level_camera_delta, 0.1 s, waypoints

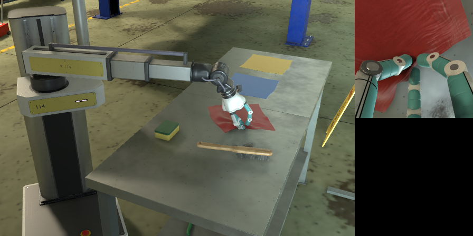R 265 775 1354, 44 90 4, 51 -21 -84, 10, tips 0 -12 146, 11 7 147, -12 8 147. Camera 792, 0 48 88, 100 0 0

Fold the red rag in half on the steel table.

R500500500500500501490t500507500i494496500m506495500
